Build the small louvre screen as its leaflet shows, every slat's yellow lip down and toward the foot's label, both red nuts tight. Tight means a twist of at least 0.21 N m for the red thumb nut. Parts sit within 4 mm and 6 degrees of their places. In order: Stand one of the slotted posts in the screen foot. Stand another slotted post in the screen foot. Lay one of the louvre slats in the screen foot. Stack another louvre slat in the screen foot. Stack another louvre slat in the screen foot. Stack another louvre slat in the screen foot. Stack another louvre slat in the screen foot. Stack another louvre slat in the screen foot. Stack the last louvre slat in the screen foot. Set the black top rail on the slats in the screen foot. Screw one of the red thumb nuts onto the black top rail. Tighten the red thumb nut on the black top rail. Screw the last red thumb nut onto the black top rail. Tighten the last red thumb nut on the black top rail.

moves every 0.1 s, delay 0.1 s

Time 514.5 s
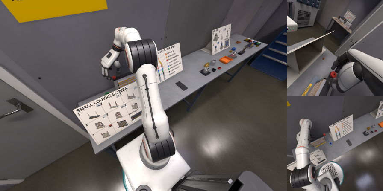C552 R441637403499600501423500436034t521539677i534594678m509595678r486557594l470555585e497552332 E466552

hold
R500499499499499500500
hold
hold
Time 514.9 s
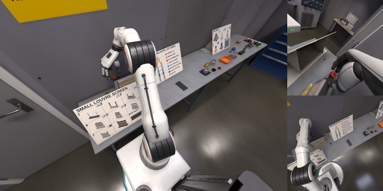C552 R440637403499600500425500434034t521539677i534594678m509595678r486557594l470555585e496553333 E466552

hold
Rt500506500i500495500m500495500
R501499499
Rt500506500i500494500m500494500
Rt500505500i500494500m500494500
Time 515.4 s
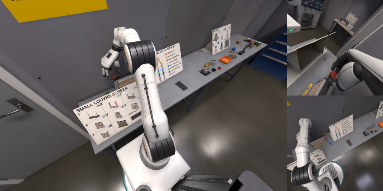C552 R441637403499600500425500434023t521545677i534589678m509589678r486557594l470555585e496553333 E466552

Rt500501500i500494500m500494500
Ri500494499m500500499
Rt501506498i499498499m500497498
Rt501513496i499497498m500494497r500500497l500501497
Rt502516495i498495498m500492497r500500496l501500496
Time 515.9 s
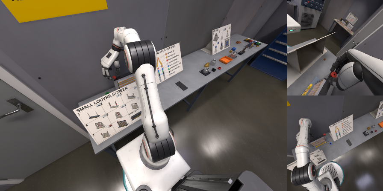C552 R441637403499600500425500434020t521546677i534585678m509588678r486557593l470555585e496553333 E466552

Rt501514496i499494498r500500496l501501496
Rr500500496l501501496
Rr500500496l501501496
Rr500501496l500501497
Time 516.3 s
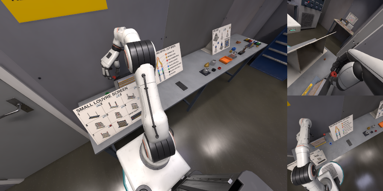C552 R441637403499600500425500434018t521547676i534585678m509588678r486557588l470556580e496553333 E466552

Rr500501496l500501497
hold
Rr500501496l500501497
hold
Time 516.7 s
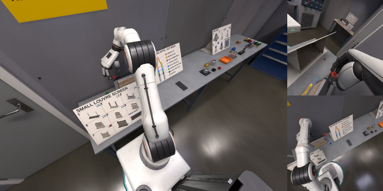C552 R441637403499600500425500434018t521547676i534585678m509588678r486558584l470557576e496553333 E466552

R501499499500501500500
R501499499500504500500r499502498l500501498
R501499499500507500500
R501499499500512500500
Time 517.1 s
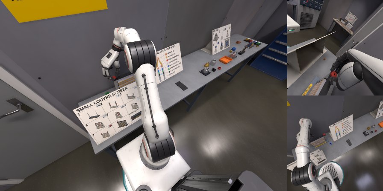C552 R441637403499600500422500437018t521547676i534585678m509588678r486560580l469559573e497552332 E466552

R501499499501517500500t502515496i499493498m500491497r500501499
R501499498501521500500t502517496i498492498
R501499498501524500500t502518495m499489496
R501499499501525501500
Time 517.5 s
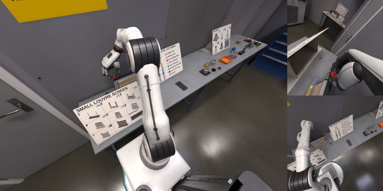C552 R441637403500600500408500460018t521547677i534585678m509588678r486561579l469559572e500546325 E466552

R501499499501525501500i498491497
R501499499501525500500m500490496
R500499499501525500500
R500500499501525501500
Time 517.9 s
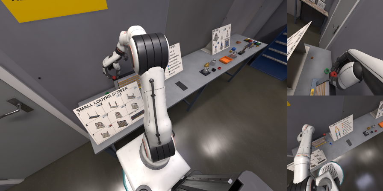C552 R441637404500600500400500498018t521547677i534585678m509587678r486561579l469559572e503540315 E466552

R501500499502525501500
R500499498502525500500
R500500498501525500500
R500500498501524500500
